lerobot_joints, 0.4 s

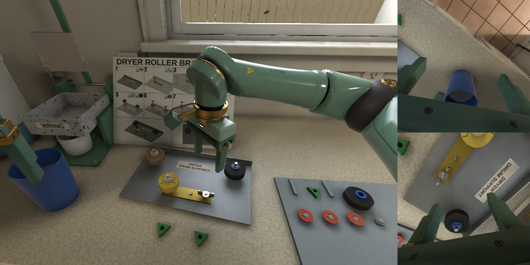R joints 104 37 -84 104 -126 121 -84, 484 -153 1006, 0 0 -100, 94 35 0, 70. L joints 132 47 -94 113 160 -123 110, 417 201 1125, 0 0 -100, 0 100 0, 110. Torso joints 276. Base. Head -18 36. Camera 175 -27 1326, 77 -25 -59, -31 -95 0
{"right_j1.pos": 103.7, "right_j2.pos": 36.9, "right_j3.pos": -83.6, "right_j4.pos": 104.1, "right_j5.pos": -126.5, "right_j6.pos": 120.8, "right_j7.pos": -84.2, "right_grip.pos": 64, "left_j1.pos": 131.7, "left_j2.pos": 47.3, "left_j3.pos": -94.1, "left_j4.pos": 112.9, "left_j5.pos": 160.1, "left_j6.pos": -123.1, "left_j7.pos": 109.9, "left_grip.pos": 100, "t1.pos": 275.6, "forward.pos": 0.0, "left.pos": 0.0, "turn_left.pos": 0.0, "pan.pos": -18.1, "tilt.pos": 36.1}

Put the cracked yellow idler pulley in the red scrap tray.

{"right_j1.pos": 102.3, "right_j2.pos": 26.0, "right_j3.pos": -82.4, "right_j4.pos": 98.2, "right_j5.pos": -128.7, "right_j6.pos": 121.5, "right_j7.pos": -79.8, "right_grip.pos": 64, "left_j1.pos": 131.5, "left_j2.pos": 47.3, "left_j3.pos": -94.1, "left_j4.pos": 113.0, "left_j5.pos": 159.9, "left_j6.pos": -123.0, "left_j7.pos": 109.8, "left_grip.pos": 100, "t1.pos": 276.5, "forward.pos": 0.0, "left.pos": 0.0, "turn_left.pos": 0.0, "pan.pos": -18.1, "tilt.pos": 36.1}
